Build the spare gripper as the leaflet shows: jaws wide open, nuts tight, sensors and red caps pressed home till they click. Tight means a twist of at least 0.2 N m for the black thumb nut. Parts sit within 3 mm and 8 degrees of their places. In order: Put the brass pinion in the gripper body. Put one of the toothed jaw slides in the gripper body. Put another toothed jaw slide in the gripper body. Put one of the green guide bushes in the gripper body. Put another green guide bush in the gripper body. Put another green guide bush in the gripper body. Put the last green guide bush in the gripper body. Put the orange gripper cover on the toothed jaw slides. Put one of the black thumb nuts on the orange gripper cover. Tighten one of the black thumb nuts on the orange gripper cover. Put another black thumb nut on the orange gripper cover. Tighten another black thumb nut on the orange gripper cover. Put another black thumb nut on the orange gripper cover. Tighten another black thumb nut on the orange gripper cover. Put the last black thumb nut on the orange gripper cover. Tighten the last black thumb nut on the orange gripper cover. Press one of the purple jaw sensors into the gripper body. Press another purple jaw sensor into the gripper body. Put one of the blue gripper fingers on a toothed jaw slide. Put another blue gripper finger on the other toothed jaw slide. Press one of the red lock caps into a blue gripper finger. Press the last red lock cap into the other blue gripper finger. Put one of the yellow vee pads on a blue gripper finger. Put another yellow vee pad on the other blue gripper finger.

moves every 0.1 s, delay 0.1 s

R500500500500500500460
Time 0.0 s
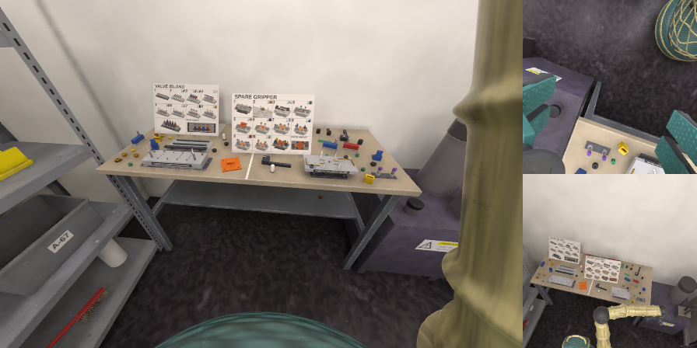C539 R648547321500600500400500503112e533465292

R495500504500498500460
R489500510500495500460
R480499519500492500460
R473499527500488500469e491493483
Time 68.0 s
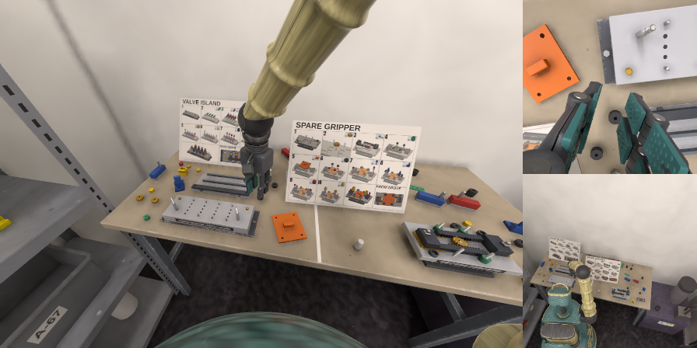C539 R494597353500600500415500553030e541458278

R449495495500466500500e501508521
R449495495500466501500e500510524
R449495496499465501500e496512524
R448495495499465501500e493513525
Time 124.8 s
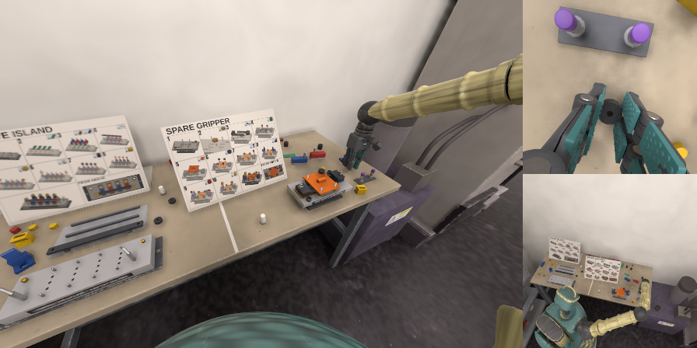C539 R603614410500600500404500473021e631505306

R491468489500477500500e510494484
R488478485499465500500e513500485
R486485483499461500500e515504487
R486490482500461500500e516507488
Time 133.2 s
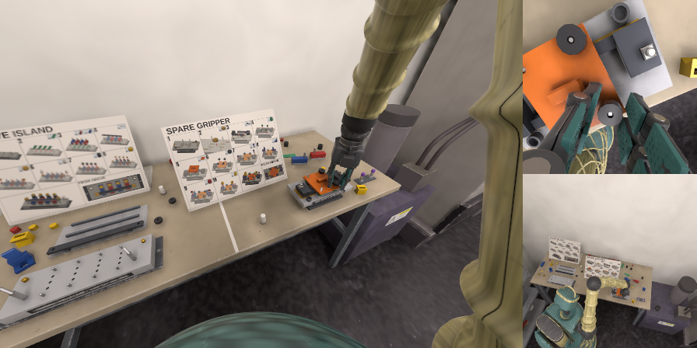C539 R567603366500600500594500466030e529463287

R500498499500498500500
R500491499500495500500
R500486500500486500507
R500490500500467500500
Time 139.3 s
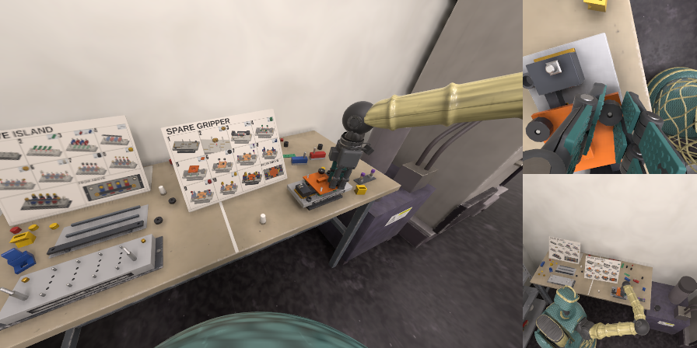C539 R567603366500600500474500404021e643501285

R499500500499556500500e475473496
R499500500500556500500e473473496
R499500500500556499500
R499500500500556499500e465470497
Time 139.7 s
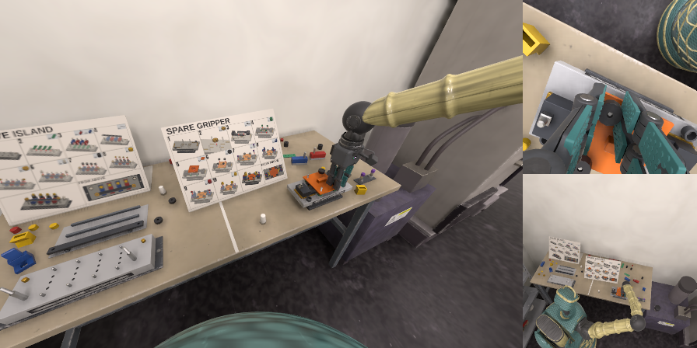C539 R567603366500600500410500456021e633489283

R499500500500557499500
R499500500499556500500
R499500500499556500500e454472498
R499500500500556499500e452473498
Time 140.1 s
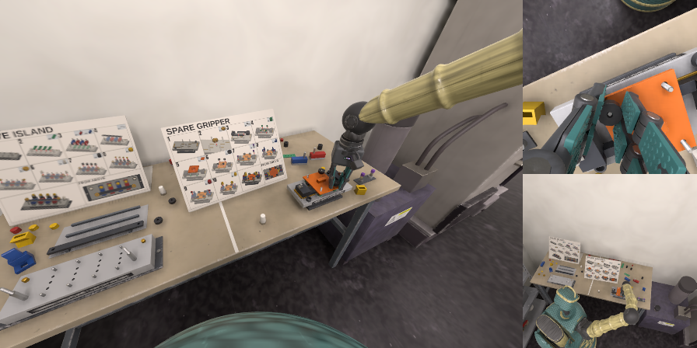C539 R567604366499600500408499540021e616476282

R499500500500556499500
R499500500500556499500e445478500
R499500500499556499500
R499500500499556499500e443484502
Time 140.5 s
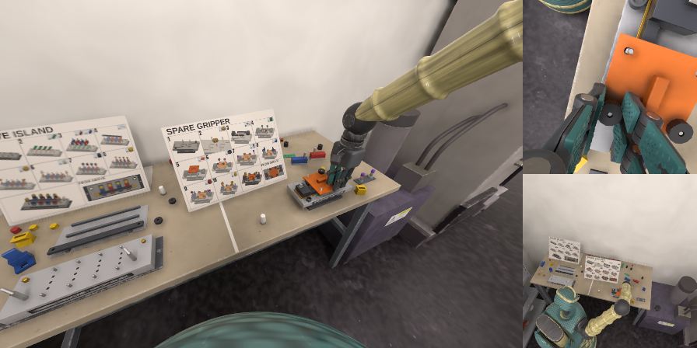C539 R568603366499600500471500596021e595466281

R499500500500556499500
R499500500500556499500e443491503
R499500500499556499500
R499500500499556499500e443497505
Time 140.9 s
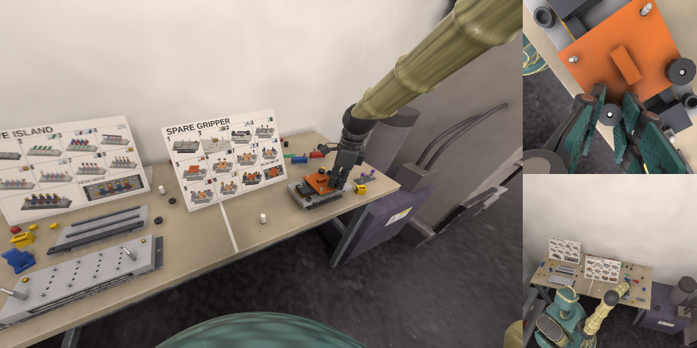C539 R568603366499600500554500584021e571460282

R499500500500556499500
R499500499500555499500e443503506
R499500499499552499500
R499500499499542499500e441511508
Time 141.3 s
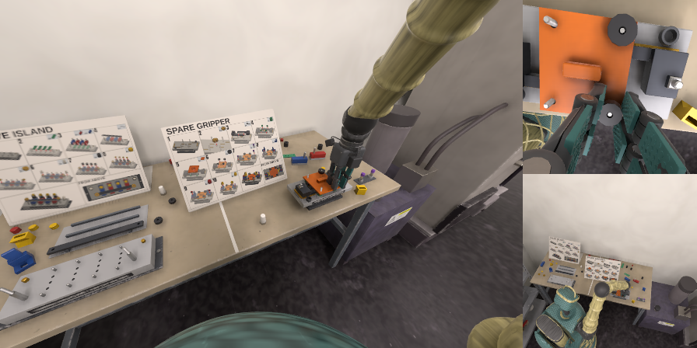C539 R568603366499600500599501513021e547460285

R499500500499530499500e443514508
R499500500500515498500
hold
hold
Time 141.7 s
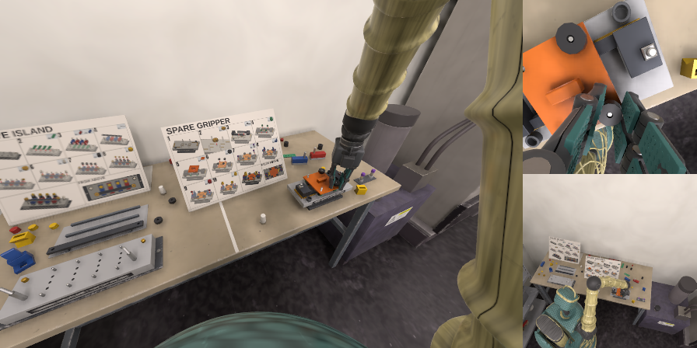C539 R568603366500600500594500466021e528464287

R499500500499499500510
R499500500499499500509
hold
hold
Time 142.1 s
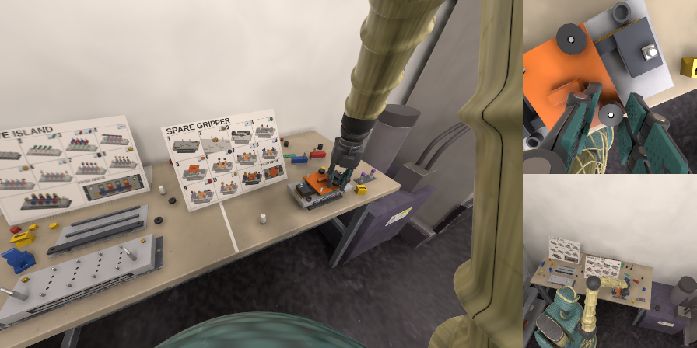C539 R567603366500600500594500467030e527464288

R500498499500499500500
R500492499500496500500
R500487500500488500504
R500490500500469500500
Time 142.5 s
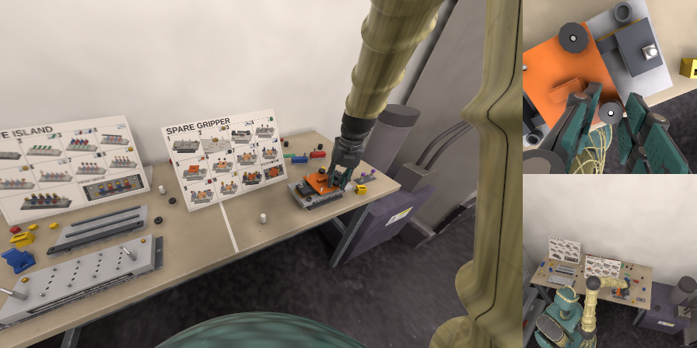C539 R567602366500600500595500469030e527463286

R500496500500452500500
R501500500500445500500e554489493
R500500500500444500500
R500499500500445500500e557496494
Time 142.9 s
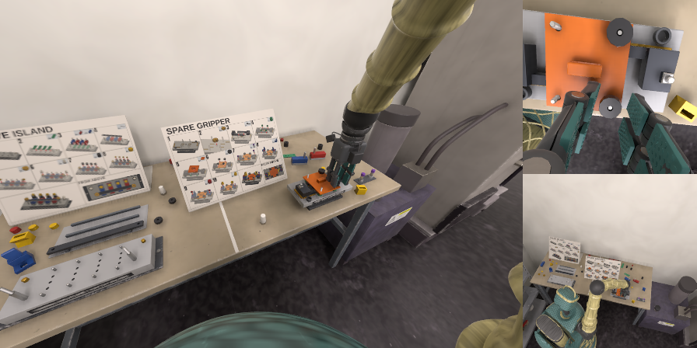C539 R567600366500600500595500532034e543459282

R499499500500445500500
R500500500499444500500
R500500500499444500500e558506497
R499500500500445501500
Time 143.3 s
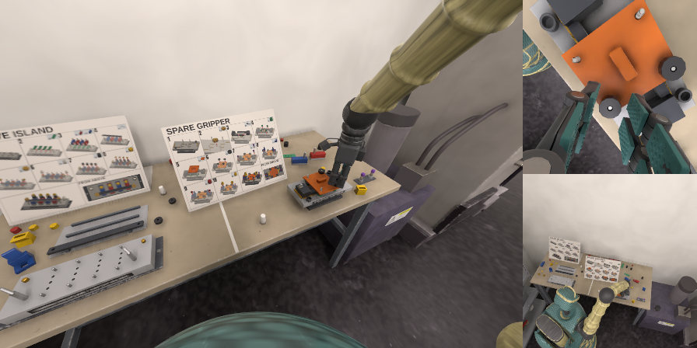C539 R567599366501600500537500593034e567458280

R500500499500445501500
R500500500500444500500e555516500
R499500500500444500500
R500500500500445500500e554522502
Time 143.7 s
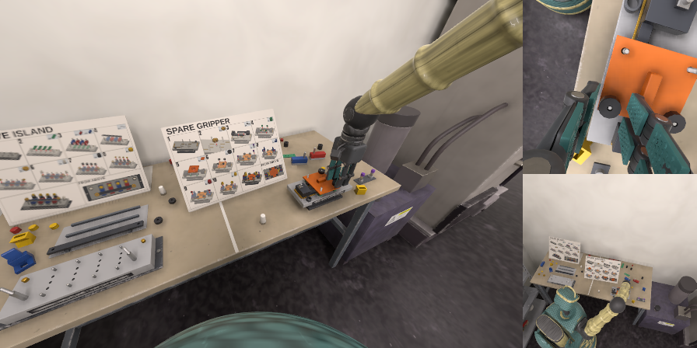C539 R567599366500600500454500589034e593464279

R500500500500445500500
R500500500499445500500e549528504
R499500500499444500500
R500500500500444500500e542530505
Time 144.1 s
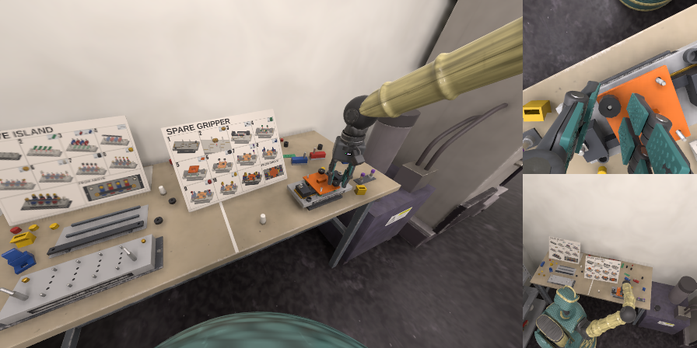C539 R568600366500600500403500523034e615475279

R499500499500445500500
R499500500500445500500e536531505
R499501500500444500500
R500501500500444500500e529531506
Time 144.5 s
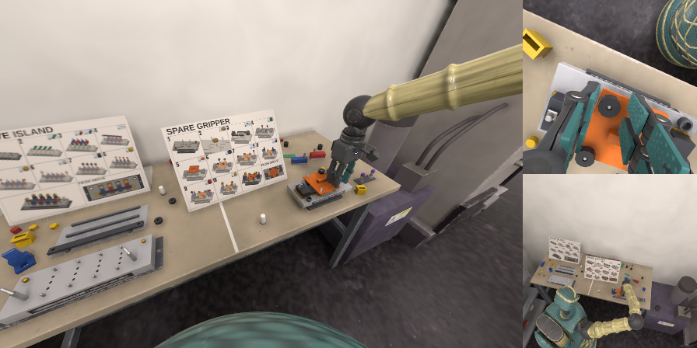C539 R567600366500600500419500442034e632488281

R500500500500444500500
R499500500499445500500
R499500499499447500500e519525506
R499500500500447500500
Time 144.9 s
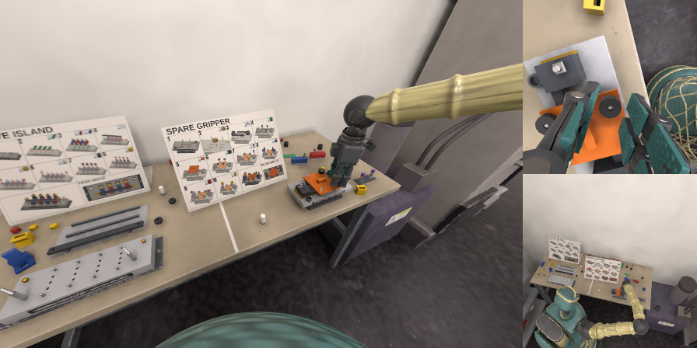C539 R567600366500600500491500400034e643500284

R500500500500447501500
R500500500500447500500e514522504
R499500500500447500500
R499501500500456500500
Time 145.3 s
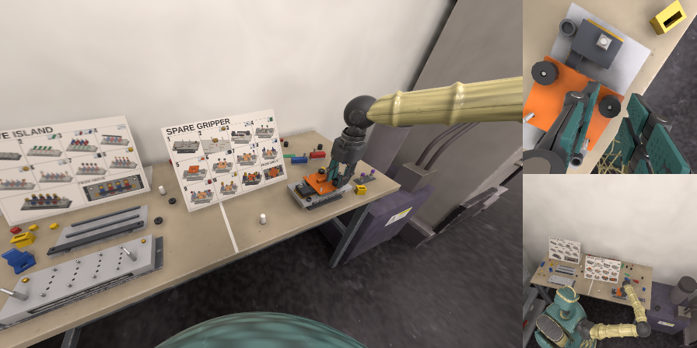C539 R567600366500600500566500425034e650510286

R500501499500469500500
R499506499500483500500e505510503
R499512500500494500466
R500511500
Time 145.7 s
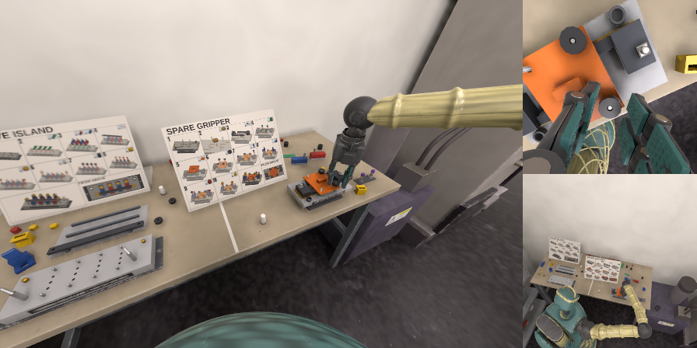C539 R567601366500600500594500466034e653515287

R500504500
hold
hold
hold
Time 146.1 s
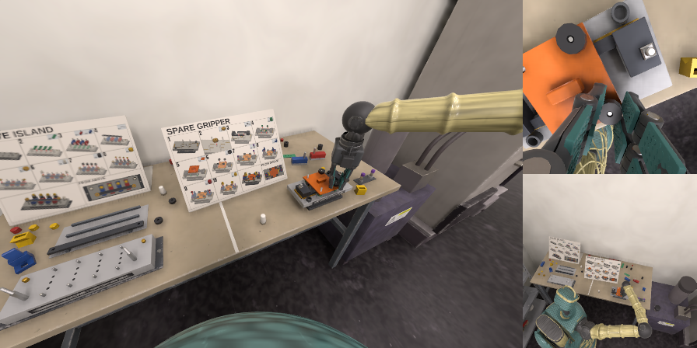C539 R568603366500600500594500467021e653516288

R499502500500512500500
R499502500500525500500
R499502500500538500500e494489498
R499502500500548500500
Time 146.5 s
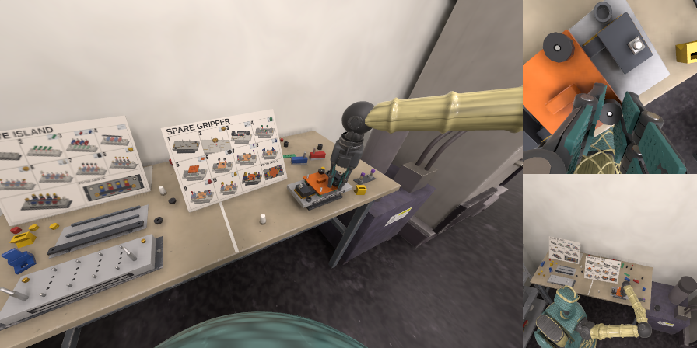C539 R567603366500600500583500444021e652514288

R499502500500552500500
R499502500500553500500e488481497
R499502500500554500500
R499502500500555500500e483477497
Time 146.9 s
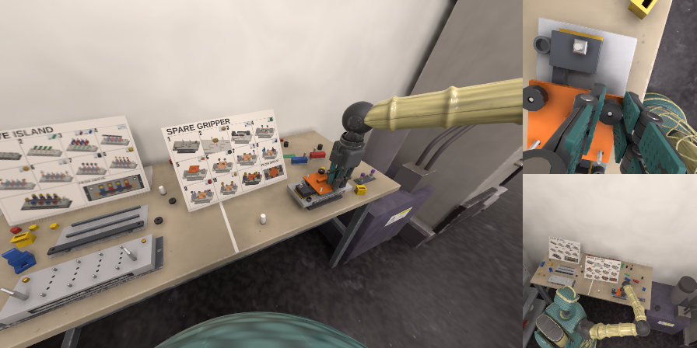C539 R567604366500600500520500402021e647507286

R499502500500556500500
R499502500500556500500e478475496
R499501500500556500500
R499501500500556500500e473472496
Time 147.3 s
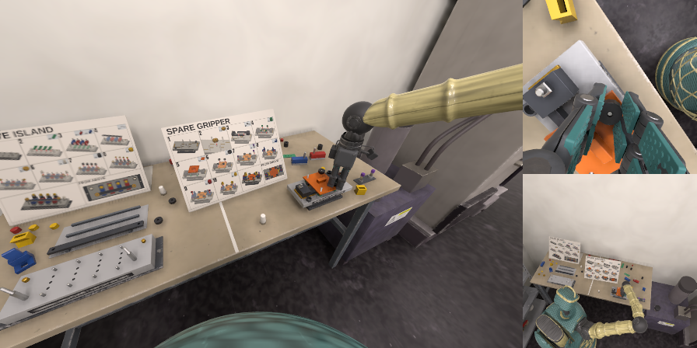C539 R567603366500600500441500420021e639496284

R499501500499556500500
R499501500499556500500e466471497
R499501500500556499500
R499501500500555499500e459470498
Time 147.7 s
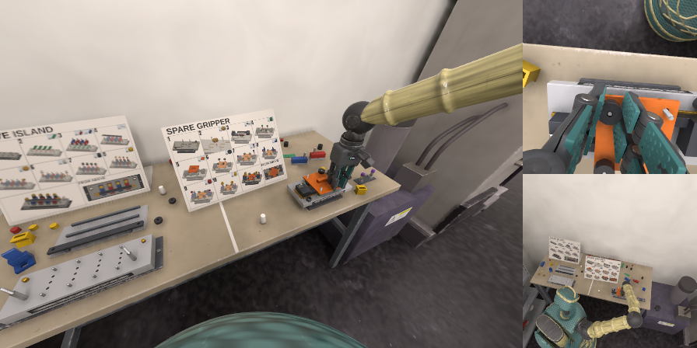C539 R567603366500600500400500492021e627484282

R499502500500555499500
R499502500500555500500e452473499
R499502500499555500500
R499502500499555499500e447478500
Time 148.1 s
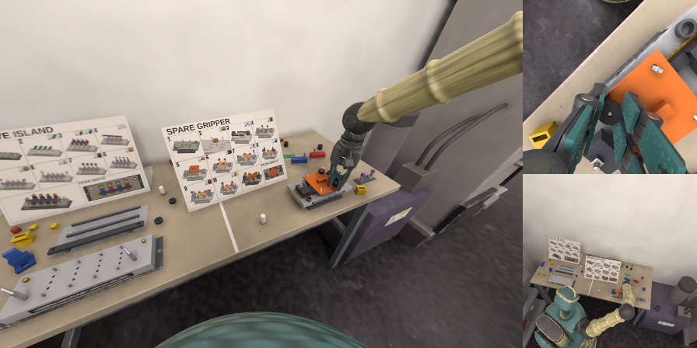C539 R568603366499600500427500569021e608471281

R499502500500555499500
R499502500500555499500e444483502
R499502500500556499500
R499502500500556499500e443489504
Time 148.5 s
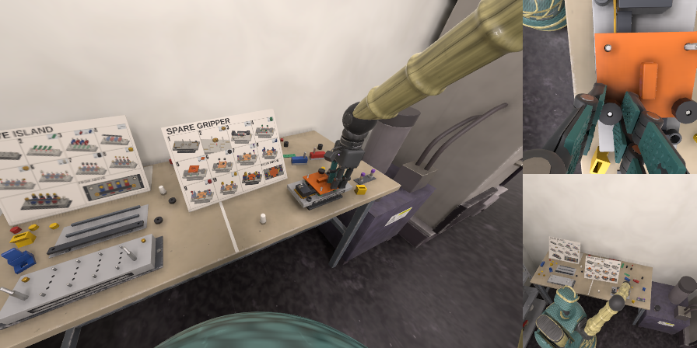C539 R568603366499600500502500600021e586463281

R499502500499556499500
R499502500499556499500
R499502500500547499500e452498504
R499501500500536499500
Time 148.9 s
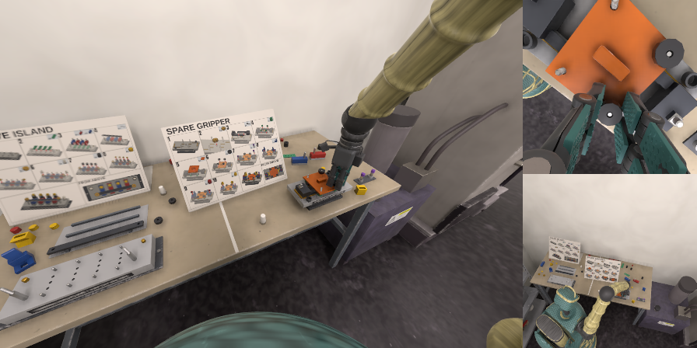C539 R568603366500600500574500568023e562459283

R500501499500522500500
R499501500
hold
hold
